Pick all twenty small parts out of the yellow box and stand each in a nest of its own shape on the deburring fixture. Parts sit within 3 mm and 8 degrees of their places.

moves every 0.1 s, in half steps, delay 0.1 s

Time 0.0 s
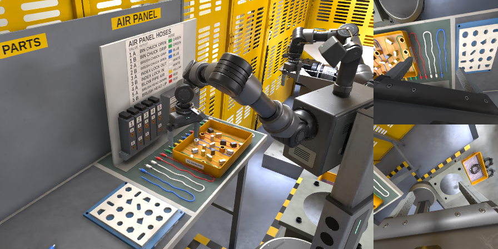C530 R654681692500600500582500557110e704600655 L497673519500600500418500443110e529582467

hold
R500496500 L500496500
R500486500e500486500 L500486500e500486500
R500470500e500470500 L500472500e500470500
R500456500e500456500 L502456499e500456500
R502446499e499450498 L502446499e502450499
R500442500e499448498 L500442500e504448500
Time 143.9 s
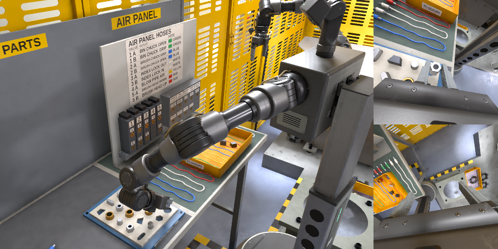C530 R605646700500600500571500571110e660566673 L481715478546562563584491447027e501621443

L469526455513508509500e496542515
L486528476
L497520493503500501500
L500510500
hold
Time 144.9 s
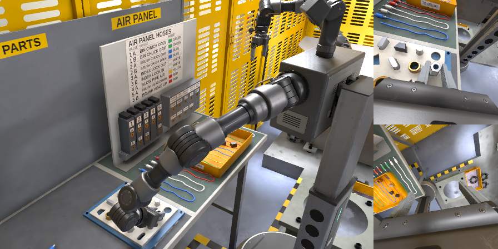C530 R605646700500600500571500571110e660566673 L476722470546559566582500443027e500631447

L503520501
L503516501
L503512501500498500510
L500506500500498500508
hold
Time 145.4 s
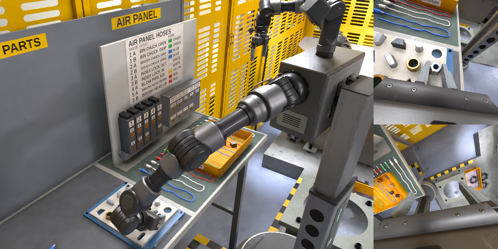C530 R604646700500600500571500571110e660566673 L476725470546559567582500443030e501635449

L500502500
L500498500
L500486500
L500472504
L504464513497498499500
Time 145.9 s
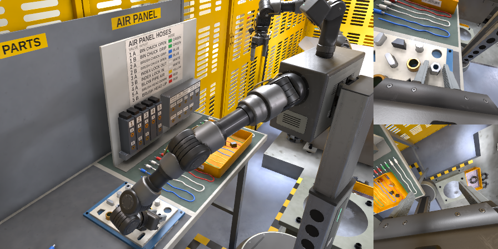C530 R604646700500600500571500571110e660566673 L476723471545559567583500444035e501633448

L508462527496496500500
L512462534493494499500
L514464549490492498500
L524470573482484495500
L533478597475480494508
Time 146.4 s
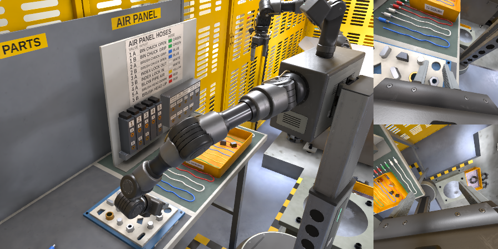C530 R605646700500600500571500571110e660566673 L478716479543563565585496448035e501622444

L537486611472476493500
L534492612472474493500
L533496615473472495500
L534498617473470495500
L536500616474470497500
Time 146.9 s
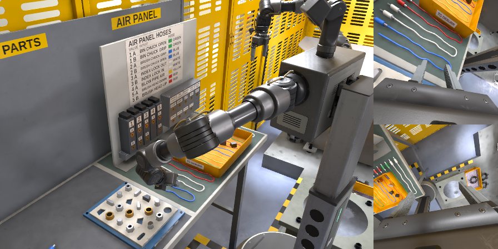C530 R605646700500600500571500571110e660566673 L487713505533575557594482470043e505617438

L535500614477470498500
L535498614477468498500
L535498614478468500500
L535500614478466500500e452514581
L536500613480466501500
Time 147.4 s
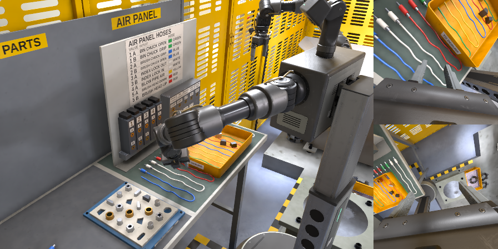C530 R605646700500600500571500571110e660566673 L496713533520585548597477499043e497617449

L535500614480466501500
L535500614483466501500
L535502614483466501500
L536502613483464501500e466502660
L536502616484464503500
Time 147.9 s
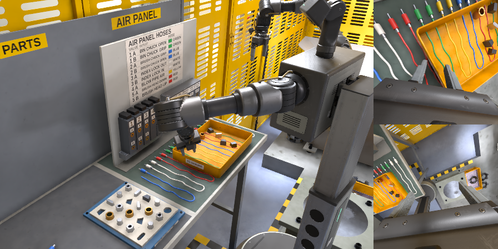C530 R605646700500600500571500571110e660566673 L504714560508592538593480530043e486621476

L535504614485464505500
L536506613486464507500
L536508612486464507500
L536510612488462508500
L536512612488462508500
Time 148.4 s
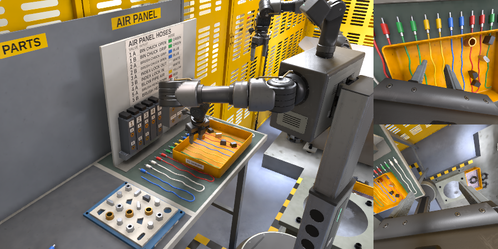C530 R605646700500600500571500571110e660566673 L513716588494596526580489558043e486622519

L536514612491462509500e571506657
L535516610491466509500e582504649
L531520598494470510500e585506628
L526524583495478509500e575512597
L518524556498488505500
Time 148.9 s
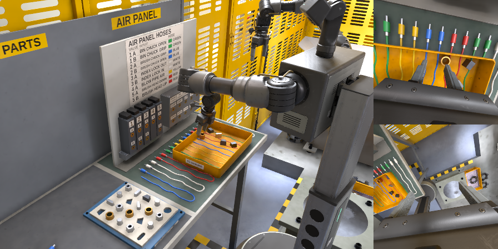C530 R605646700500600500571500571110e660566673 L521720614481597516561499579043e503624556

L508520530
L503512510
hold
hold
hold
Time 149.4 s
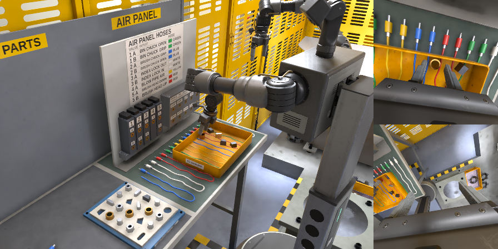C530 R604646700500600500571500571110e660566673 L523723619479597515559501581043e511626564

L500512500502498499500
L497524499
L496530497
L499526498
L502516499
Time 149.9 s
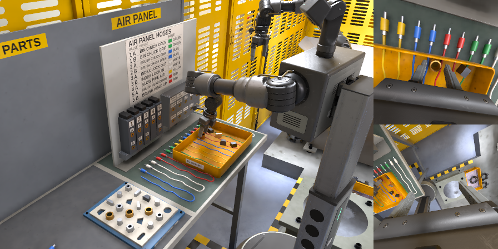C530 R605646700500600500571500571110e660566673 L523727619479597515558500582043e511629563

hold
hold
L500500500500500500460
L499500498500500500460
L499500498500500500460
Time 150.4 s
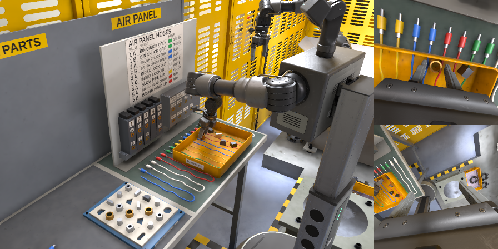C530 R605646700500600500571500571110e660566673 L523729619479597515558500582040e511631563

L499500498500500500467
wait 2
L500498500
L500486500
L497472495
L492456470499494498500
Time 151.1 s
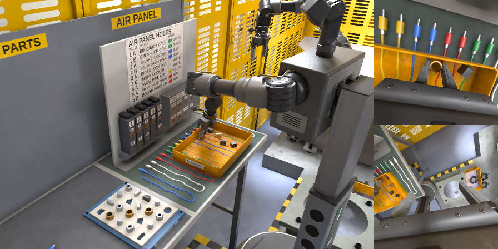C530 R605646700500600500571500571110e660566673 L523727619479597515558500582029e511630563

L483450442499486498500
L475452415500476496500
L470460395500470496500
L468470387497466495500e446462428
L467476385497464495500e455454433
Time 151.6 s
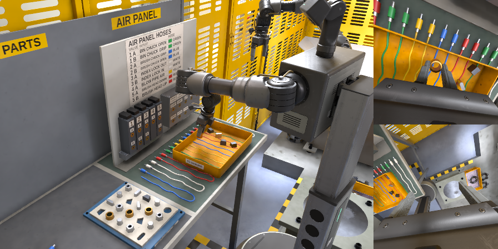C530 R605646700500600500571500571110e660566673 L518717602479597512544498590028e501624552

L466480383497464495500e458464425
L468484382498464496500e458476416
L467488380496464497500
L465490379496464497500e467480412
L465494379497464499500e470472414
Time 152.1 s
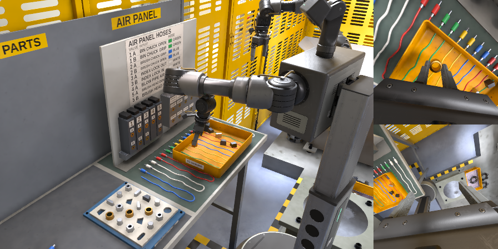C530 R605646700500600500571500571110e660566673 L510713574480598505516499599028e490616534

L466494383499464498500e473476406
L468496382497464499500e479488399
L469498384497466499500e482496393
L467500385498466501500e488498391
L468504382498466501500e497500386
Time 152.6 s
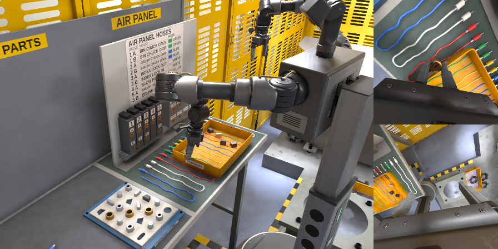C530 R605645700500600500571500571110e660566673 L501712546481598498487500599028e483612510

L468504382498464501500e502504379
L467502385498464501500e511508375
L468504382496464502500e519510378
L468506382497466504500e527506381
L466508383497466504500
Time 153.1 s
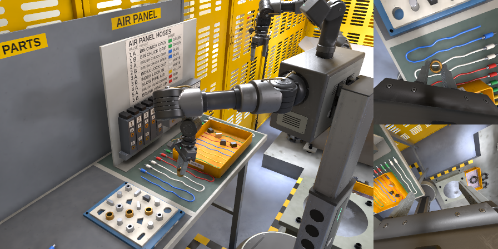C530 R605646700500600500571500571110e660566673 L493713518482598491458501591028e485613480

L467510385498466505500
L468514387498466505500
L468516387498466505500
L471522397497472504500
L476526412499480503500
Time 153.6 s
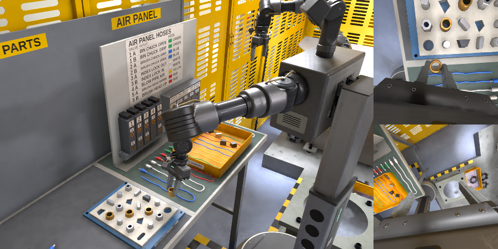C530 R605646700500600500571500571110e660566673 L485716490482597484434500575028e494615453

L484528443499490503500
L491524471
L498516492
hold
hold
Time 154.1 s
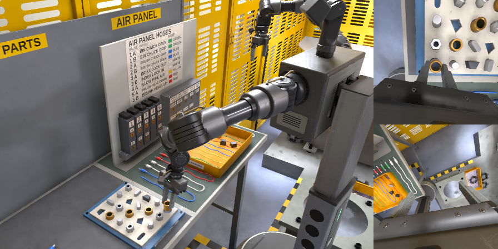C530 R605646700500600500571500571110e660566673 L482722480482597482429500571028e500617445

hold
hold
L500506500
L500512500
L500518500
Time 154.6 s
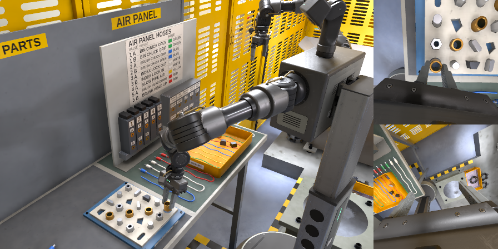C530 R605646700500600500571500571110e660566673 L482723480482597482429500571028e500617445

L500518500e500512500
L500516500e499512503
L502512499500500500510
L501506502500500500508
hold
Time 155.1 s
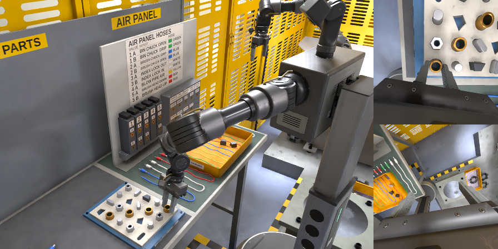C530 R605646700500600500571500571110e660566673 L482727480482597482429500571038e499619446

hold
L500496500
L500486500
L502470504500502500500
L515454526501506497500
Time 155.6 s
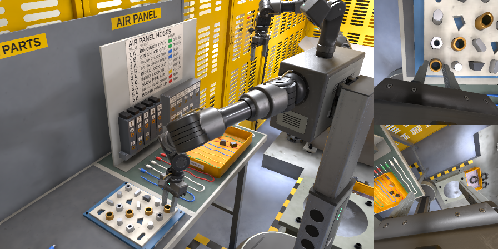C530 R605646700500600500571500571110e660566673 L482724480482597482429500571036e499618445

L530446554500512496500
L545454585499520494500
L554470603498526492496
L558488612500528491500
L561496613500528491500e447506625
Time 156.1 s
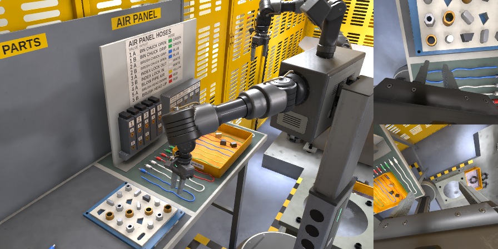C530 R605646700500600500571500571110e660566673 L491715497484597485440502580032e494617453

L562500612500528491500e450500637
L560500611500528491500e456488645
L560500611502528490500
L560498611502528490500
L563500614502528490500e493490647
